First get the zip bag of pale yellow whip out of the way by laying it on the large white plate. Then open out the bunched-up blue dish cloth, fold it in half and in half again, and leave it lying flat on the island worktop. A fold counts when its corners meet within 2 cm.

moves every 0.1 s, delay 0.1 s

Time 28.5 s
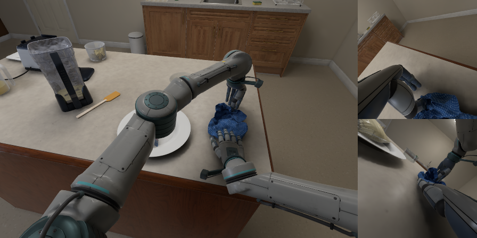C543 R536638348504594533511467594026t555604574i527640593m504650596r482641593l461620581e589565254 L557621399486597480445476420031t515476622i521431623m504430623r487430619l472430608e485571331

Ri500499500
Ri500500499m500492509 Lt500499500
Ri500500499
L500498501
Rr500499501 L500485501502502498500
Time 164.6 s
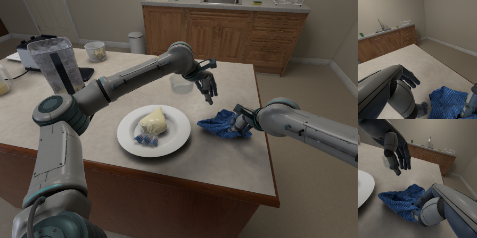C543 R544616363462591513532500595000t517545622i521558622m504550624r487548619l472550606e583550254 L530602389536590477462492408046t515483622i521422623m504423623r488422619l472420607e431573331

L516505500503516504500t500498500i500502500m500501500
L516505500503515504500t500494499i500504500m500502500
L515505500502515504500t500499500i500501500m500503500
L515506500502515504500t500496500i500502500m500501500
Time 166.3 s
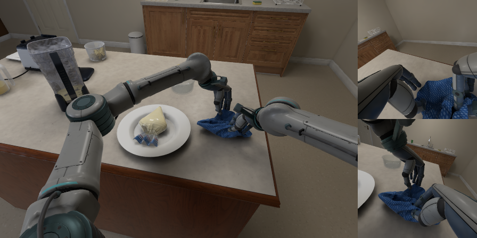C543 R544615363462591513532500595000t517545622i521558622m504550624r487548619l472550606e583549254 L542614386516595472430491430028t515474622i521432623m504431623r488432619l472431608e444576335

Lt500497500i500506499m500504500r500505500l501506500
Lt500496500i500506499m500505500r500505500l501505500
Lt500495500m500506500r500505500l500505500
Lr500505500l500505500
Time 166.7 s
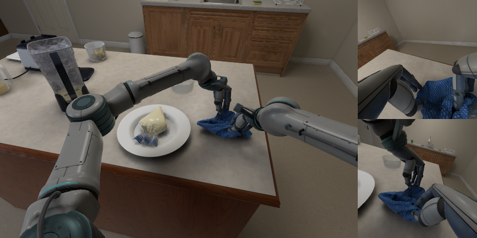C543 R544615363462591513532500595000t517545622i521558622m504550624r487548619l472550606e583549254 L542614386516595472430491429017t515470622i521440622m504437623r488438620l473438608e444576335

Lt499496500i500501500m500505500r500505500l500505499
Lt499495500i500501500m500505500r500505500l500505499
Lt500495500i500503499m500505500r500505500
Lt500495500i500504499m500505500r500505500l500501500
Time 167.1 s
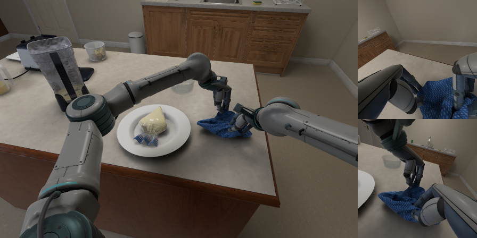C543 R544615363462591513532500595000t517545622i521558622m504550624r487548619l472550606e583549254 L542614386516595472430491429008t515465622i521441622m504443623r488445620l472445607e444576335

Lt500495500m500505500r500505500
Lt500495500i500497501m500506500r500505500
Lt500495500i500501500m500506500r500504500
Lt500495500i500503500l500498500
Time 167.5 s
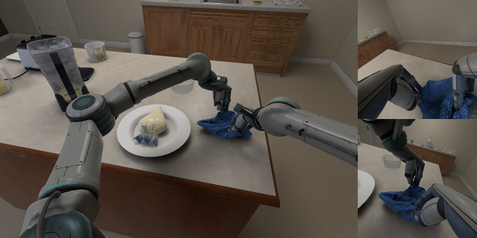C543 R544615363462591513532500595000t517545622i521558622m504550624r487548619l472550606e583549254 L542614386516595472430491429000t515459622i521443622m504449623r488451620l472445607e444576335

Lt500494499l500496501
Lt500493499i500505499
Li500505499l500497500
Lt500497499
Li500505498
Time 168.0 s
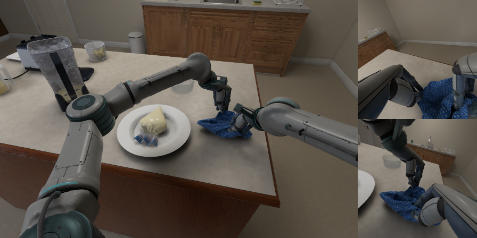C543 R544615363462591513532500595000t517545622i521558622m504550624r487548619l472550606e583549254 L542614386516595472430491430000t515459624i522447621m504450624r488452620l472440608e444576335

Li500505498
Lt500491496i499503499m500504498l500502500
Lt501486494i499505498m500505497
Lt502481492i499507498m501506497l500502500
Lm501506497
Ll501501500
hold
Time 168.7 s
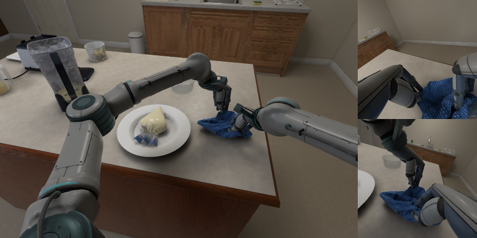C543 R544615363462591513532500595000t517545622i521558622m504550624r487548619l472550606e583549254 L542614386516595472430491429000t515458623i522447621m504451624r488452620l473443607e444576335

hold
L497493498
L494486497501500499500
L490484494503502496500
L488488492504504493500
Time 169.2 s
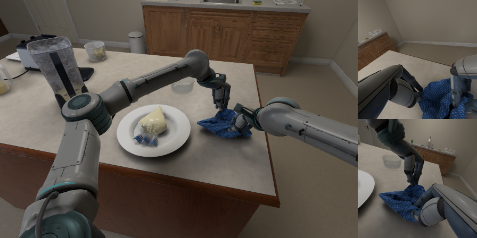C543 R544615363461591513532500595000t517545622i521558622m504550624r487548619l472550606e582549254 L540610384518595474429495430000t515458623i522447621m504451624r488452620l473443607e440575334

L487493491505505490500
L487496491506506488500
L487497491507506487500
L488498491507505488500
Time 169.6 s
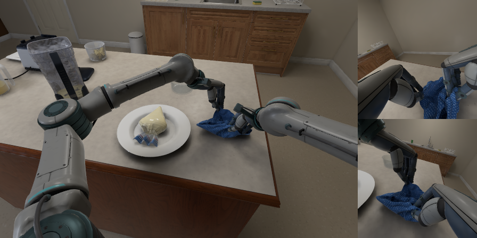C543 R544615363462591513532500595000t517545622i521558622m504550624r487548619l472550606e583549253 L535607381533593481424514437000t515458623i522447621m504451624r488452620l473443607e427578329

L493498495504503493500
L498500498
L501501500499501499500
hold
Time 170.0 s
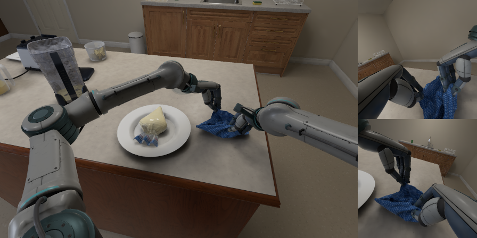C543 R544615363462591513532500595000t517545622i521558622m504550624r487548619l472550606e583549254 L533607379538591483423521440000t515458623i522447621m504451624r488452620l473443607e422579327

hold
L499499500
hold
hold
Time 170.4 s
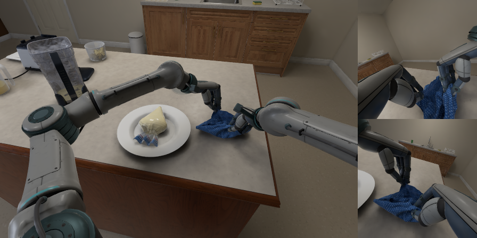C543 R544615363462591513532500595000t517545622i521558622m504550624r487548619l472550606e583549254 L533607379538591482423521440000t515458623i522447621m504451624r488452620l473443607e423579327

hold
hold
hold
hold
hold
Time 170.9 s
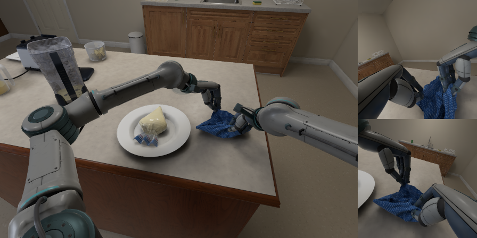C543 R544615363462591513532500595000t517545622i521558622m504550624r487548619l472550606e583549254 L533607379538591482423521440000t515458623i522447621m504451624r488452620l473443607e423579327

hold
hold
hold
hold
